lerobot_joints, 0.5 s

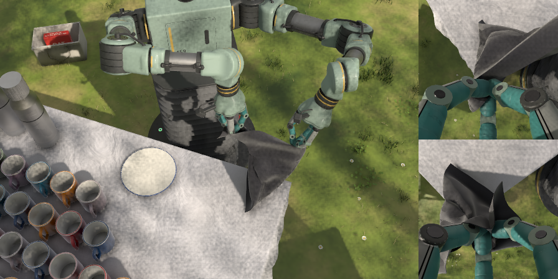R joints 121 3 -99 86 -98 97 61, 483 72 253, 17 5 -98, -97 18 -16, 0, tips 0 -8 144, 6 7 143, -7 -3 141. L joints 100 50 -77 86 -104 105 -114, 557 242 252, 16 -44 -88, -54 -79 29, 0, tips 0 5 147, 5 -2 143, -10 -6 146. Torso joints 207. Camera 1193 -54 1278, -56 4 -83, 15 99 -5
{"right_j1.pos": 120.8, "right_j2.pos": 3.4, "right_j3.pos": -99.4, "right_j4.pos": 86.1, "right_j5.pos": -98.0, "right_j6.pos": 97.3, "right_j7.pos": 60.6, "right_grip.pos": 0, "right_thumb_x.pos": 0.0, "right_thumb_y.pos": -8.3, "right_thumb_z.pos": 144.2, "right_index_x.pos": 5.9, "right_index_y.pos": 6.8, "right_index_z.pos": 143.1, "right_middle_x.pos": -6.8, "right_middle_y.pos": -2.6, "right_middle_z.pos": 140.9, "left_j1.pos": 100.0, "left_j2.pos": 50.2, "left_j3.pos": -76.8, "left_j4.pos": 86.3, "left_j5.pos": -103.8, "left_j6.pos": 105.5, "left_j7.pos": -114.3, "left_grip.pos": 0, "left_thumb_x.pos": 0.0, "left_thumb_y.pos": 4.7, "left_thumb_z.pos": 146.6, "left_index_x.pos": 5.2, "left_index_y.pos": -1.8, "left_index_z.pos": 142.6, "left_middle_x.pos": -10.3, "left_middle_y.pos": -6.1, "left_middle_z.pos": 145.7, "t1.pos": 206.5}

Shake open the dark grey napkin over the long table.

{"right_j1.pos": 124.2, "right_j2.pos": -1.4, "right_j3.pos": -93.1, "right_j4.pos": 94.2, "right_j5.pos": -96.2, "right_j6.pos": 98.6, "right_j7.pos": 78.5, "right_grip.pos": 15, "right_thumb_x.pos": 0.0, "right_thumb_y.pos": 13.6, "right_thumb_z.pos": 128.7, "right_index_x.pos": -19.0, "right_index_y.pos": -11.1, "right_index_z.pos": 120.9, "right_middle_x.pos": 18.1, "right_middle_y.pos": -10.2, "right_middle_z.pos": 122.2, "left_j1.pos": 104.8, "left_j2.pos": 62.5, "left_j3.pos": -77.7, "left_j4.pos": 99.2, "left_j5.pos": -102.7, "left_j6.pos": 111.6, "left_j7.pos": -128.6, "left_grip.pos": 22, "left_thumb_x.pos": 0.0, "left_thumb_y.pos": -22.9, "left_thumb_z.pos": 126.0, "left_index_x.pos": -20.1, "left_index_y.pos": 11.3, "left_index_z.pos": 120.7, "left_middle_x.pos": 22.6, "left_middle_y.pos": 13.3, "left_middle_z.pos": 117.5, "t1.pos": 206.5}
